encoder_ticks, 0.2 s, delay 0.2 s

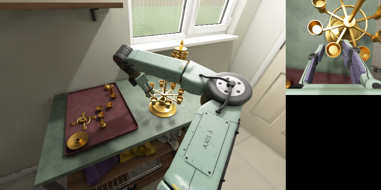R joints 45 110 -84 101 -95 104 112, 772 -31 134, 25 -41 -88, -85 -52 0, 46. Torso joints 619. Base. Camera 242 -1 521, 79 -1 -62, -1 -100 0
2564,3302,1095,3196,962,3227,3324,46,619,0,0,2048

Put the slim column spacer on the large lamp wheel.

2563,3313,1106,3187,973,3236,3315,46,619,0,0,2048
